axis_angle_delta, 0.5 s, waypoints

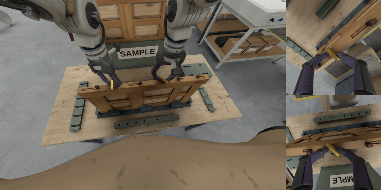R 346 -131 288, 1 1 -100, 17 99 1, 23, tips 0 -21 145, 0 19 146. L 345 87 287, -1 -1 -100, -64 -77 1, 23, tips 0 20 145, 0 -19 146. Base. Camera 103 -9 610, 48 -7 -88, -13 -99 0

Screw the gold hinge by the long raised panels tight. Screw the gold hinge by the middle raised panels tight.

right position: 0.0 -0.1 1.2; rotation: -0.01 0.01 1.00 43.0; gripper: 3.1; thumb: 0.0 -0.3 0.0; index: 0.0 0.5 0.0
left position: 0.0 0.0 1.2; rotation: 0.01 0.00 1.00 43.1; gripper: 3.1; thumb: 0.0 0.5 0.1; index: 0.0 -0.3 0.0
base: 0.0 0.0 0.0
